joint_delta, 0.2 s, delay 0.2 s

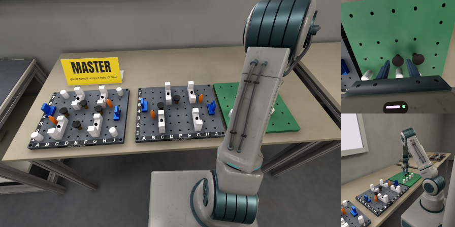R joints 8 33 -32 103 22 50 -53, 490 -264 78, 1 0 -100, 5 -100 0, 46. Torso joints 495. Base. Head -1 54. Camera -4 149 646, 58 -1 -81, -1 -100 0

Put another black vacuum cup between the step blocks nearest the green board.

R509516512508511475491500 B500500500 E499500
